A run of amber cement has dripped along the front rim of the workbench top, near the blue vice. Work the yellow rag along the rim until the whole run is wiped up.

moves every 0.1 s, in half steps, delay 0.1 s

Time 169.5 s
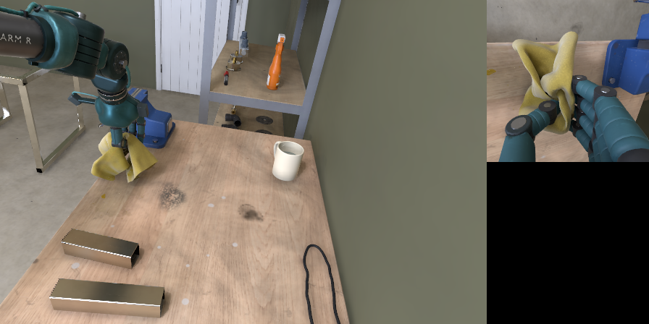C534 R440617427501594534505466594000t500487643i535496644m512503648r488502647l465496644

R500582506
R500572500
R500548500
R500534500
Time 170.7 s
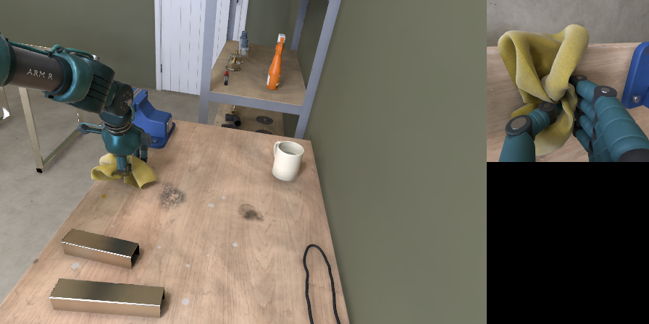C534 R440634428502594535505465594000t500487643i535496644m512503648r488502647l465496644

R500504500
hold
hold
hold
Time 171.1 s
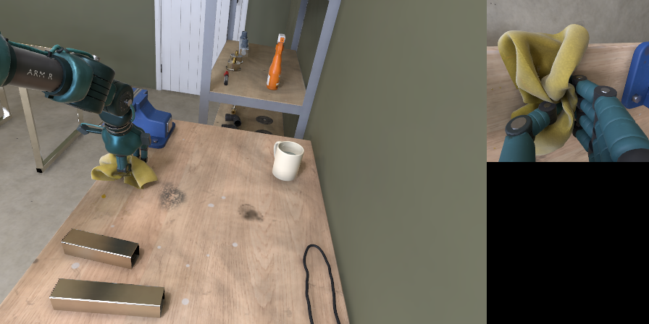C534 R440634428502594535505465594000t500487643i535496644m512503648r488502647l465496644

R500504500
hold
R500504496
R498504490
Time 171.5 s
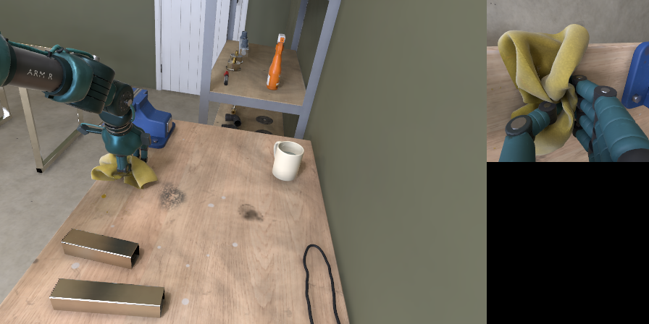C534 R440634428502594535505465594000t500487643i535496644m512504648r488502647l465496644

R495504482
R493504476
R493502470
R493504470
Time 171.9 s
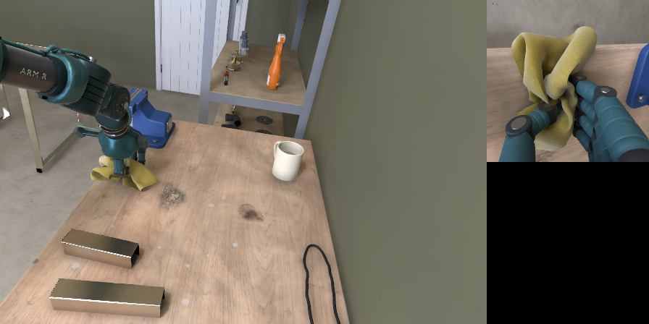C534 R439634423502594535505465594000t500487643i535496644m512504648r488502647l465496644

R491504470
R492504468
R494504468
R494502468
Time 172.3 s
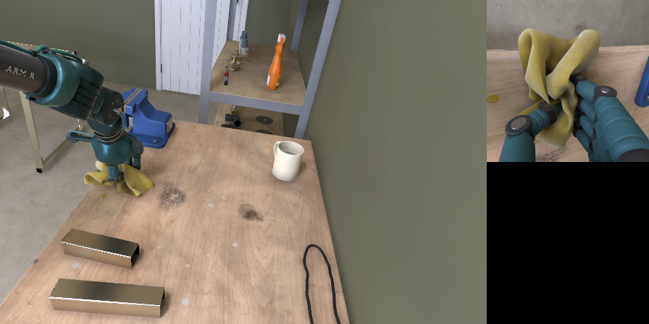C534 R437634417502594535505465594000t500487643i535496644m512504648r488502647l465496644

R492504468
R492504468
R494504468
R496504468
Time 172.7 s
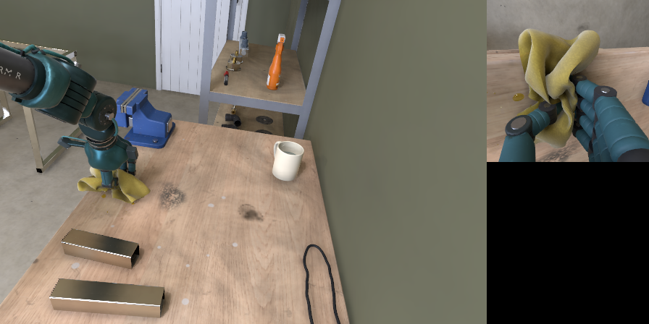C534 R436634411502594535505465594000t500487643i535496644m512504648r488502647l465496644

R498504468
R498504468
R498504466
R498504466
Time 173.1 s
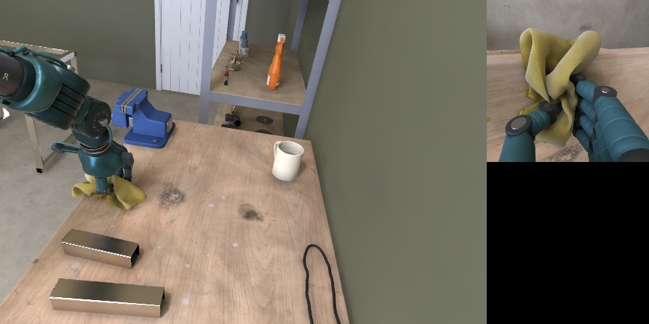C534 R435634404502594535505465594000t500487643i535496644m512504648r488502647l465496644

R498504468
R498504468
R498504468
R498504466
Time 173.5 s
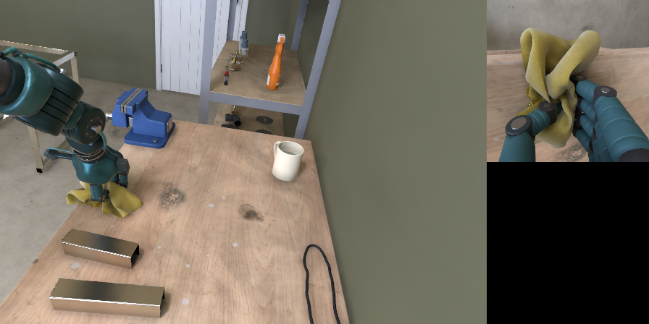C534 R435634398502594535505465594000t500487643i535496644m512504648r488502647l465496644

R498504468
R498504466
R497504470
R497504474
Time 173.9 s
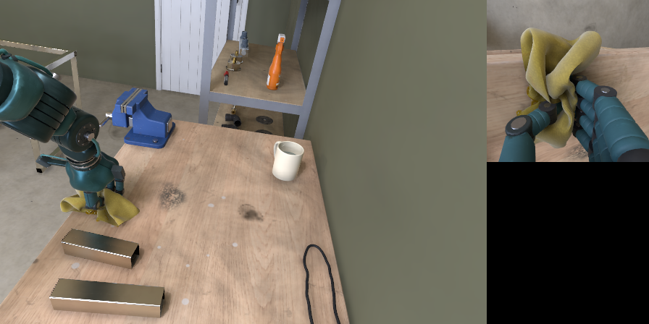C534 R434634391502594535505465594000t500487643i535496644m512504648r488502647l465496644

R499504482
hold
R500504496
hold
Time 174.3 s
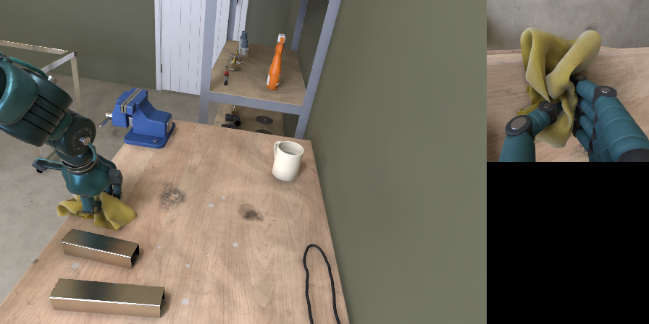C534 R434634389502594535505465594000t500487643i535496644m512504648r488502647l465496644

hold
hold
R500490498
R502478498
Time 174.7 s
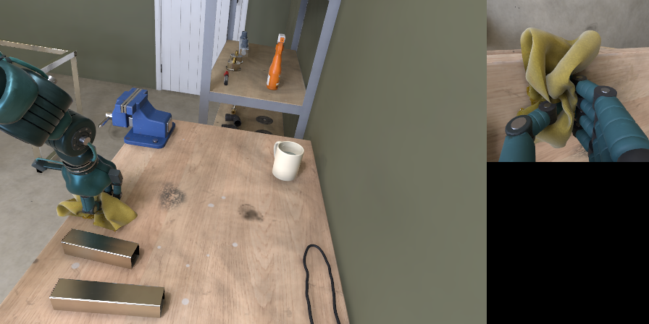C534 R434633389502594535505465594000t500487643i535496644m512504648r488502647l465496644

R504458498
R508438496500498500500
R512418497498494498500
R516412495496490498500
